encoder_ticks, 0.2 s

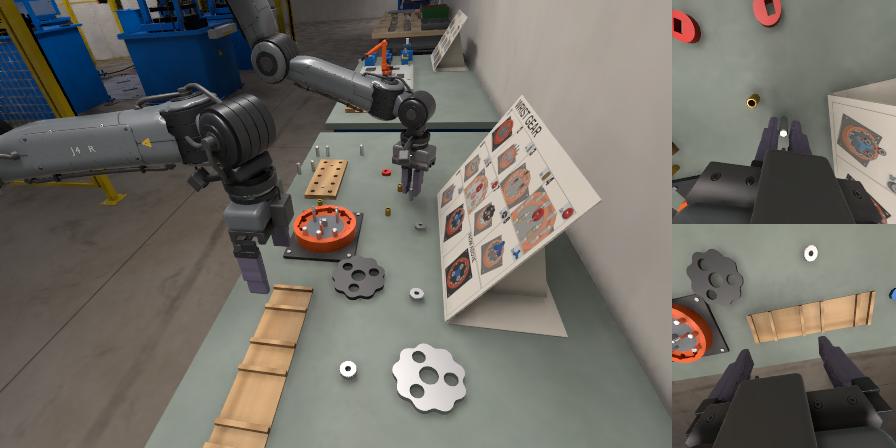R joints -24 13 -15 123 44 -98 -24, 270 -255 157, 0 0 -100, 0 -100 0, 94. L joints 13 0 -9 65 -11 -78 84, 487 176 35, 0 0 -100, 90 -44 0, 19. Torso joints 680. Base. Camera 465 -614 506, -19 78 -59, 98 18 -7
1772,2200,1877,3443,2548,933,1771,94,2200,2050,1941,2784,1920,1164,3005,19,680,0,0,2048

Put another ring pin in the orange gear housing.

1772,2200,1877,3443,2548,933,1771,94,2200,2050,1941,2784,1920,1164,3005,0,680,0,0,2048
